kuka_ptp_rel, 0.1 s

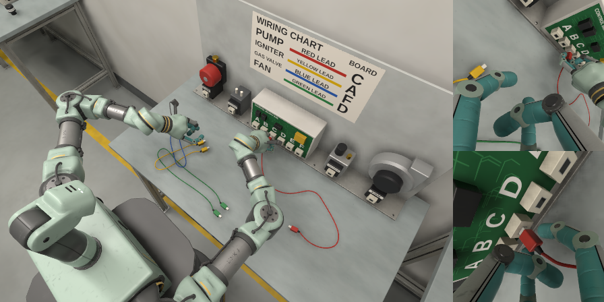R joints 75 2 -86 65 51 -76 -90, 729 42 922, 74 4 -67, -66 -7 -74, 31, tips 0 28 102, 19 10 146, -19 10 146. L joints 76 64 -80 132 65 -73 -103, 526 231 1010, 70 -25 -67, 63 -23 74, 36, tips 0 -29 102, 21 -12 147, -21 -12 147. Torso joints 378. Base. Camera 163 -315 1896, 35 39 -85, 71 -71 -3

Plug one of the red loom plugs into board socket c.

R: PTP_REL {A1 -0.10, A2 0.41, A3 0.01, A4 1.17, A5 0.02, A6 -0.79, A7 0.71}
R: GRIP(30.7)
L: GRIP(35.6)
